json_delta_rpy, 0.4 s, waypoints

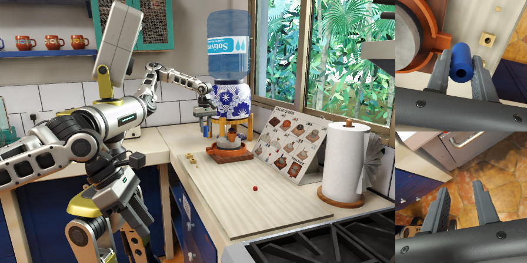R 358 -352 196, 49 13 -87, 25 -97 0, 31. L 260 453 186, 0 0 -100, -82 -58 0, 25. Base. Camera 622 -776 531, -30 92 -27, 95 30 -4

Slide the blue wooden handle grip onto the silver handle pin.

{"left": {"position": {"x": 24.0, "y": 63.1, "z": 36.3}, "rotation": {"roll": 0.1, "pitch": 0.1, "yaw": 0.0}, "grip": 0.18}}
